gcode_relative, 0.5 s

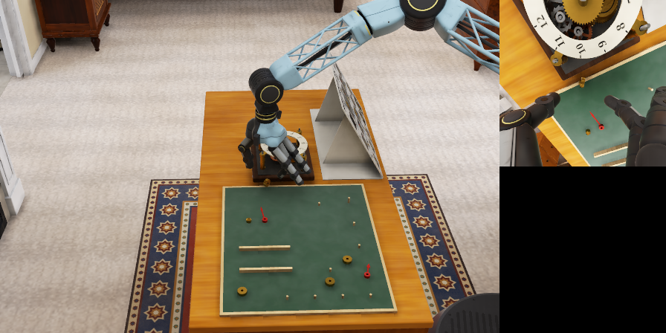R 868 -36 92, 0 0 -100, -96 27 0, 80, tips 0 -53 176, 30 123 158, 0 50 178, -30 125 157. Camera 600 1388 1205, 17 -78 -61, -98 -21 -1

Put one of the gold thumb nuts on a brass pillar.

G91 G1 X-1.1 Y-3.2 Z-4.5 A-0.2 B-0.5 C-0.5 S54.1
M100 (thumb) 0.0 13.1 0.1
M100 (middle) 0.0 -14.5 0.0
